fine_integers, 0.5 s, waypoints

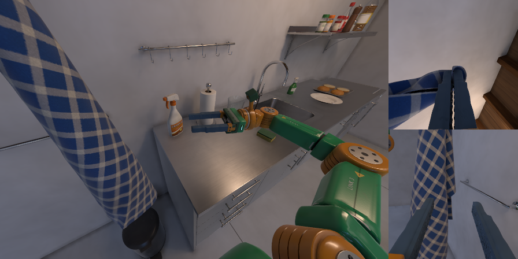R 394 -198 1244, 37 93 2, 93 -37 -1, 54. L 414 82 1638, 81 -32 49, -46 17 87, 2. Head -30 38. Camera 128 -45 1459, 68 -39 -62, -50 -87 0
39446,-19840,124359,-14622,-9837,-14845,5371,41376,8191,163813,9336,6214,10850,194,-5235,6635

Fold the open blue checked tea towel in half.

39375,-19495,124394,-14576,-9847,-14796,5371,41317,8243,163942,9219,6220,10803,294,-5232,6634
